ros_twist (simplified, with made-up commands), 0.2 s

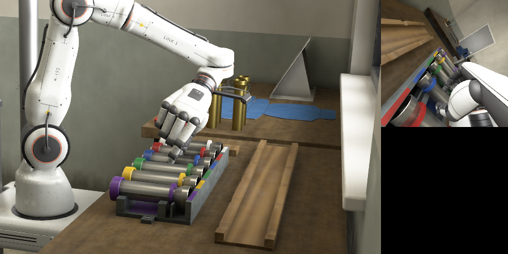R 389 52 54, -34 -15 -93, 1 -99 16, 18, tips 22 38 176, 22 94 178, 9 61 98, -14 57 88, -29 57 79. Camera 750 -1450 495, -20 95 -23, 97 22 5

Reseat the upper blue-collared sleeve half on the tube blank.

twist: {linear: {x: 0.000, y: 0.000, z: 0.000}, angular: {x: 0.00, y: 0.00, z: 0.00}}
gripper: {position: 0.003}
thumb: {thumb_x: 0.000, thumb_y: 0.000, thumb_z: 0.000}
index: {index_x: 0.000, index_y: 0.000, index_z: 0.000}
middle: {middle_x: 0.000, middle_y: 0.002, middle_z: -0.011}
ring: {ring_x: 0.000, ring_y: 0.005, ring_z: -0.012}
little: {little_x: -0.003, little_y: 0.004, little_z: -0.007}
